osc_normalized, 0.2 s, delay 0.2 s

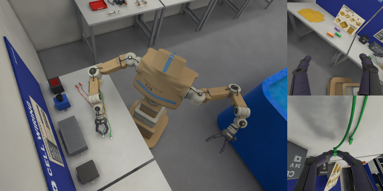R 522 -189 860, 45 48 -76, -65 76 9, 2, tips 0 -10 145, 0 9 146. L 234 550 1114, 80 -22 -56, 4 -91 42, 126, tips 0 75 146, 0 -74 147. Base. Camera 806 124 2276, -47 -14 -87, -51 85 14

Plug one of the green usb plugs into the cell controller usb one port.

[-0.009, -0.101, 0.086, 0.236, 0.038, -0.159, 1.00, 0.000, 0.000, 0.000, 0.000, 0.000, 0.000, -0.002, -0.003, 0.002, 0.000, 0.000, 0.000, -1.00, 0.000, 0.000, 0.000, 0.000, 0.000, 0.000, 0.000, 0.000, 0.000]
